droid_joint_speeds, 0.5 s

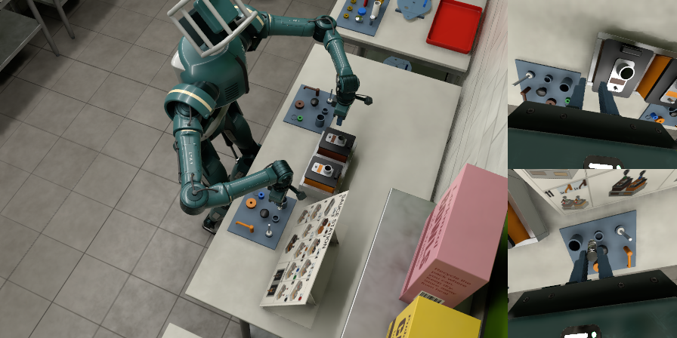R joints 78 63 -89 113 -99 83 51, 411 -277 146, 1 0 -100, 0 -100 0, 17. L joints 80 32 -81 90 -99 92 57, 499 131 183, 1 -1 -100, 0 -100 1, 24. Torso joints 449. Base. Camera 664 -1018 1679, -22 46 -86, 91 41 -2

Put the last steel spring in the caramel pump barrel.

[0.22, -0.46, 0.15, -0.24, 0.20, 0.31, 0.19, 1.00, -0.11, 0.63, 0.03, 0.46, 0.00, -0.07, -0.16, 0.78, 0.000, 0.000, 0.000, 0.000]
